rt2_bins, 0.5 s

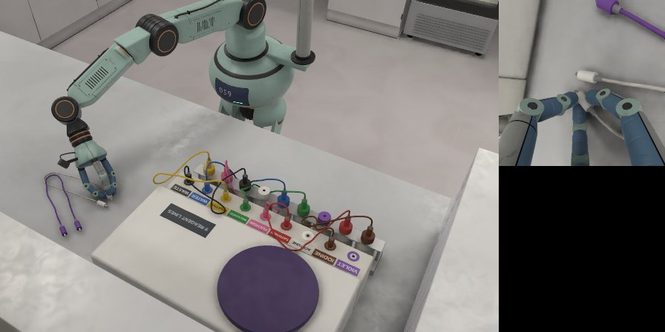R 740 -1 18, 30 68 -67, -26 -61 -75, 11, tips 0 -14 146, 14 6 148, -11 3 149. Base. Camera 1342 798 1027, -62 -35 -70, -50 87 1

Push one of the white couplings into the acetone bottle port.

0 111 133 152 127 136 131 255 128 128 128 128 128 128 128 128 128 128 128 128
